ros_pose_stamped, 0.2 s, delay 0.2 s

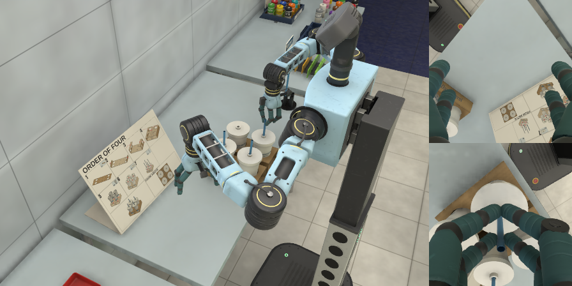R 320 -132 230, -1 2 -100, -84 54 2, 0, tips 18 -6 130, 19 7 130, -19 11 131, -19 -11 131. L 321 402 334, 0 0 -100, 64 77 0, 105, tips 18 60 131, 19 -60 131, -19 -60 131, -19 61 131. Base. Camera -219 1170 1325, 39 -64 -66, -85 -53 0
right_pose: {position: {x: 0.3204, y: -0.1321, z: 0.2299}, orientation: {x: 0.482, y: -0.876, z: -0.013, w: 0.000}}
right_gripper: {position: 0.0000}
right_thumb: {thumb_x: 0.0182, thumb_y: -0.0060, thumb_z: 0.1304}
right_index: {index_x: 0.0186, index_y: 0.0073, index_z: 0.1304}
right_middle: {middle_x: -0.0186, middle_y: 0.0107, middle_z: 0.1313}
right_ring: {ring_x: -0.0186, ring_y: -0.0105, ring_z: 0.1310}
left_pose: {position: {x: 0.3205, y: 0.4019, z: 0.3345}, orientation: {x: 0.338, y: 0.941, z: -0.002, w: 0.000}}
left_gripper: {position: 0.1047}
left_thumb: {thumb_x: 0.0183, thumb_y: 0.0605, thumb_z: 0.1306}
left_index: {index_x: 0.0186, index_y: -0.0604, index_z: 0.1312}
left_middle: {middle_x: -0.0186, middle_y: -0.0604, middle_z: 0.1313}
left_ring: {ring_x: -0.0186, ring_y: 0.0606, ring_z: 0.1309}
base: {forward: 0.0000, left: 0.0000, turn_left: 0.000}

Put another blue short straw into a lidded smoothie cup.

right_pose: {position: {x: 0.3202, y: -0.1321, z: 0.2180}, orientation: {x: 0.482, y: -0.876, z: -0.012, w: -0.001}}
right_gripper: {position: 0.0003}
right_thumb: {thumb_x: 0.0182, thumb_y: -0.0051, thumb_z: 0.1296}
right_index: {index_x: 0.0186, index_y: 0.0043, index_z: 0.1291}
right_middle: {middle_x: -0.0186, middle_y: 0.0056, middle_z: 0.1295}
right_ring: {ring_x: -0.0186, ring_y: -0.0053, ring_z: 0.1294}
left_pose: {position: {x: 0.3204, y: 0.4018, z: 0.3344}, orientation: {x: 0.338, y: 0.941, z: -0.002, w: 0.000}}
left_gripper: {position: 0.1044}
left_index: {index_x: 0.0186, index_y: -0.0603, index_z: 0.1313}
left_middle: {middle_x: -0.0186, middle_y: -0.0604, middle_z: 0.1314}
left_ring: {ring_x: -0.0186, ring_y: 0.0609, ring_z: 0.1309}
